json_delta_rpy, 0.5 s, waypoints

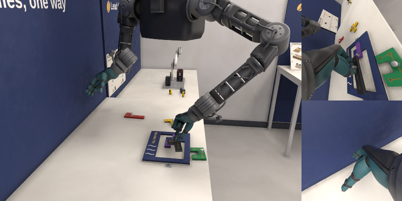R 438 -120 237, 74 8 -67, -11 -97 -24, 96, tips 15 -12 123, 21 106 124, 4 106 125, -13 107 122. L 316 271 71, 38 -25 -89, 59 81 2, 2, tips 15 -34 124, 16 -59 125, 6 -45 65, -10 -42 58. Base. Camera 1133 775 589, -73 -59 -34, -62 78 -1

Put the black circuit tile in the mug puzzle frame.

{"right": {"position": {"x": -0.2, "y": 0.0, "z": 0.4}}, "left": {"position": {"x": -32.8, "y": 1.4, "z": -15.3}, "rotation": {"roll": 0.0, "pitch": -0.1, "yaw": -9.9}, "grip": 0.00, "thumb": {"thumb_x": 0.9, "thumb_y": -6.7, "thumb_z": -2.1}, "index": {"index_x": 0.6, "index_y": 5.5, "index_z": -1.6}, "middle": {"middle_x": -0.1, "middle_y": 0.1, "middle_z": -0.2}, "ring": {"ring_x": 0.0, "ring_y": 0.7, "ring_z": 0.6}}, "base": {"forward": -0.1, "left": -0.1, "turn_left": 0.0}}
